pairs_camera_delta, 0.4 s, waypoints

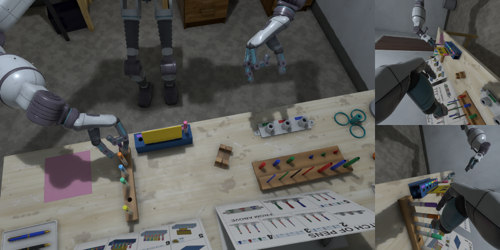R -233 82 901, 36 85 38, 85 -47 23, 16, tips 22 33 153, 23 84 155, 9 55 93. L 256 -168 879, 22 94 26, 96 -26 13, 61, tips 21 -2 153, 21 -114 154, 8 -54 93. Base. Camera 987, 1 -44 -90

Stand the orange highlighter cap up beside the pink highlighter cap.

R: position x=+5 y=+14 z=+9 rotation rx=-0.6 ry=+0.0 rz=+0.7 grip=+1 thumb thumb_x=+0 thumb_y=+0 thumb_z=+0 index index_x=+0 index_y=+0 index_z=+0 middle middle_x=+0 middle_y=+0 middle_z=+0 | L: position x=+0 y=+0 z=+0 grip=+1 thumb thumb_x=+0 thumb_y=+0 thumb_z=+0 index index_x=+0 index_y=+0 index_z=+0 middle middle_x=+0 middle_y=+0 middle_z=+0
